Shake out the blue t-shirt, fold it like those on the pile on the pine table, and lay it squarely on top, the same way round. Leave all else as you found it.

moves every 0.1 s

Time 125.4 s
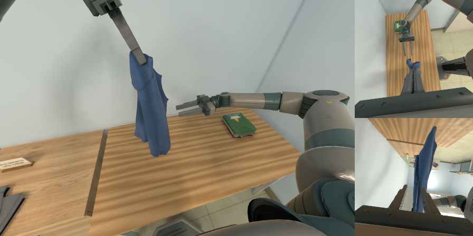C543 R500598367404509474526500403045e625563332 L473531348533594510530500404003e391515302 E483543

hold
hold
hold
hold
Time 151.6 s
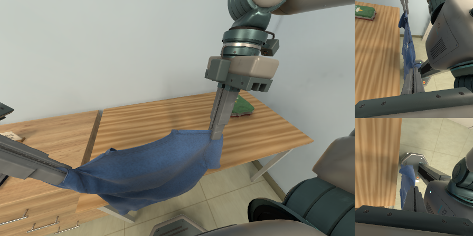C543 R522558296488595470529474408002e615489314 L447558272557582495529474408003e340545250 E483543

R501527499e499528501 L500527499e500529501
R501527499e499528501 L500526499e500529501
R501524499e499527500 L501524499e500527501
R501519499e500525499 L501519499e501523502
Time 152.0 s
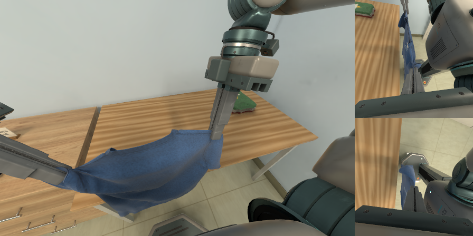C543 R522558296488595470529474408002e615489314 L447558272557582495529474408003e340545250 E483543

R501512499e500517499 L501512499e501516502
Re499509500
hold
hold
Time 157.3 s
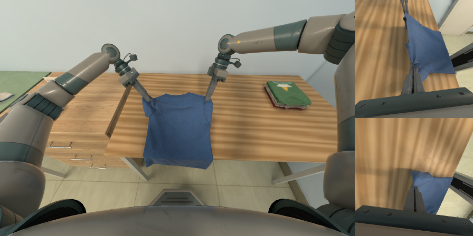C552 R541615373479594474501473404002e606524329 L461615372553582478500474403003e379577319 E500552

R501528529 L500528529
R501528529 L500528529
R501529528 L500529529
R501530528 L500530528
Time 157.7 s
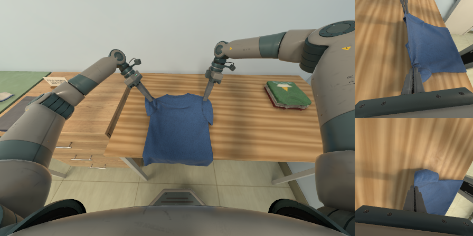C552 R541625384479594474501474404002e599533334 L462625383553582478500474403003e386580323 E500552

R500531527 L500531527
R500530526 L499530525
R500526521 L499526521
R501520515 L499520515
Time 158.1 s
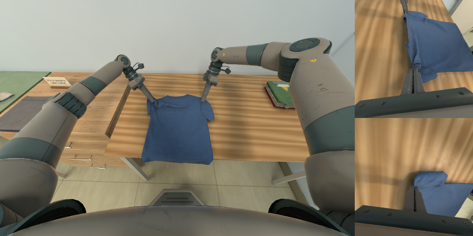C552 R541635393479594474501473404002e591544337 L461636392553582478500474403003e395582327 E500552

R501511508 L500511508
hold
hold
hold
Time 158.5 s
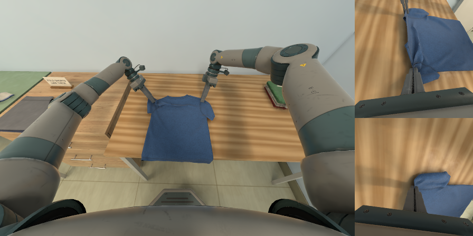C552 R541638395479594475501474403002e589546338 L461639394553582478500474403003e397583328 E500552

hold
hold
hold
hold
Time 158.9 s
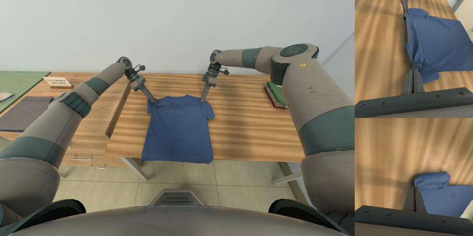C552 R541638395479594475501474403002e589546338 L461639394553582478500474403003e397583328 E500552

hold
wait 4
R501488496 L500487496e499492503
R501476492e504484498 L500475492
R501460487e510472495 L500459488
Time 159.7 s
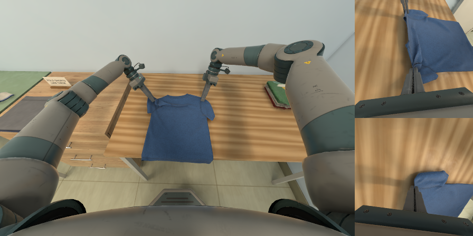C552 R541634394479595475500474403002e590544338 L462635393553582479500475403003e396581327 E500552

R500451483e512467493 L500450484
R500451483e512469492 L500450484499500500500
R500456484e510473492 L500455485
R501466487 L501464488
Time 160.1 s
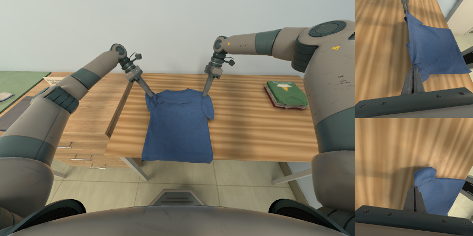C552 R541620389479595475500475403002e595533335 L462620389553582479501474403003e390575327 E500552

R501474490 L500473491
R499484493 L501482493
R496492495 L504491496
R488504498 L513504498
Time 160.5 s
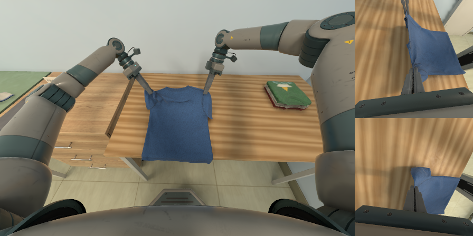C552 R540615387479595475500474403002e597528333 L462614387553582478501474403003e389573326 E500552

R479514501 L522514501
R473523503 L529523503
R470527504 L530526505
R473528505 L528528506
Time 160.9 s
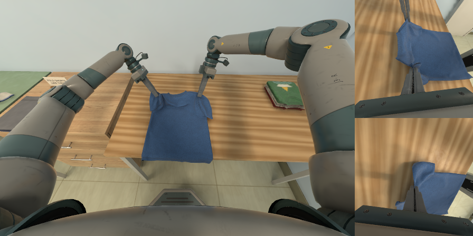C552 R532622388480594474501474404002e591533336 L471622388553582477500473404003e394576328 E500552

R475529507 L524529507
R478529508 L522529508
R479530509 L521530508
R479530508 L521530508
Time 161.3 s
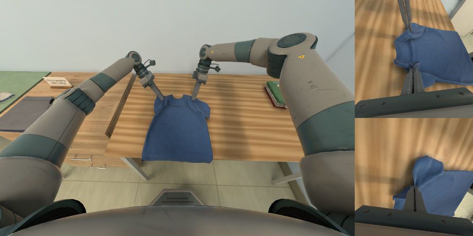C552 R524632392479594474501474404002e583540339 L478632391553582477500473404003e402580330 E500552

R480529507501501500500e470524507 L521529506
R482525504 L518524505
R486518503 L514518503
R492510501 L509510501
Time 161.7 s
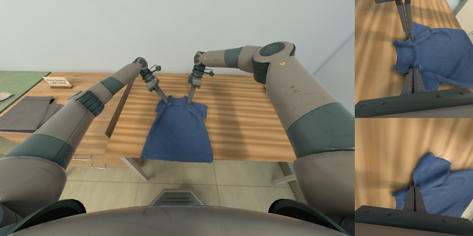C552 R518640393479595475500474403003e575546341 L484639393553582478500473404003e409584332 E500552

L504505499
hold
hold
hold
R503499499 L497500499
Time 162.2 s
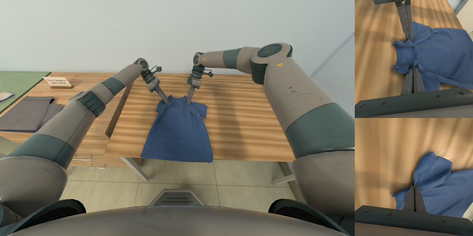C552 R518641394479595475500474403002e574547342 L484640394553582478500474404003e410585332 E500552

R507498499 L494499499e498496500
R513497499 L488498499
R518496499500499500500 L483497499
R521496499 L479496499
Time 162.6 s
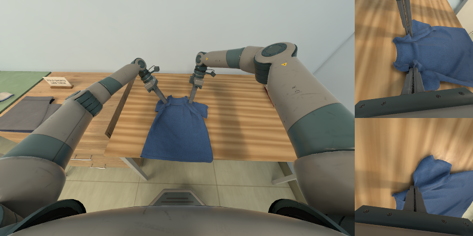C552 R522640394479595475500474403002e576547341 L480640394553582478501474404003e407584332 E500552

R521496499 L478497499501500500500
R523498499 L477497500
R524498499 L475498500
R525499500 L474498500
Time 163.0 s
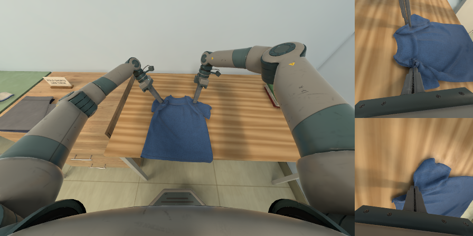C552 R529639394479595475501474403002e582546340 L473639394553582479501475403003e403583330 E500552

R525499500 L473499500
R523499501 L474499500
R521499501 L477499500
R518499501 L481499500
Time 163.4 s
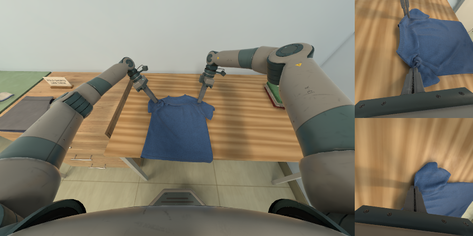C552 R537639395479595475501474403002e586546339 L464639394553582479501475403003e399583328 E500552

R513499501 L485500501
R508501500 L491501501
R504503500 L496502501
R502503500 L499502500
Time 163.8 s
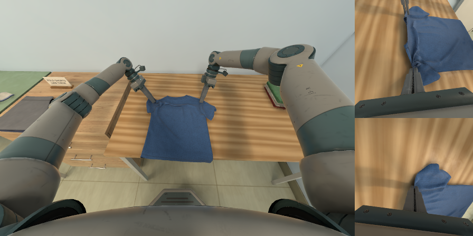C552 R539640395479595475501474403002e588547339 L461640395553582479501474403003e398583328 E500552

hold
hold
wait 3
L500498499500500500511
L500496499500500500527
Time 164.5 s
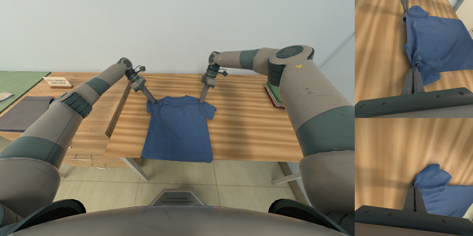C552 R539640395479595475501474403002e587548339 L461640395553582479501474403011e398583328 E500552

L500495499
L500494499500500500504
L498489501
L493483502500500500506
